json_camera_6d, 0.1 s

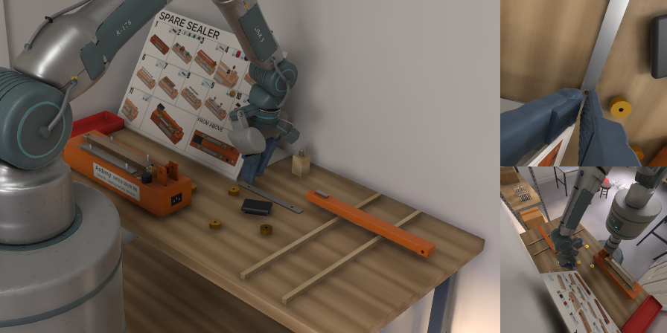R 0 18 1802, -19 84 51, -66 28 -70, 4. Base. Camera 895, 4 -88 -47
{"arm": {"position": [0.000, 0.018, 1.802], "rotation": [0.725, 0.471, -0.502, -0.662, 0.278, -0.696], "gripper": 0.004}, "base": [0.000, 0.000, 0.000]}

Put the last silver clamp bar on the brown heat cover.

{"arm": {"position": [0.000, 0.020, 1.804], "rotation": [0.725, 0.472, -0.501, -0.663, 0.281, -0.694], "gripper": 0.007}, "base": [0.000, 0.000, 0.000]}
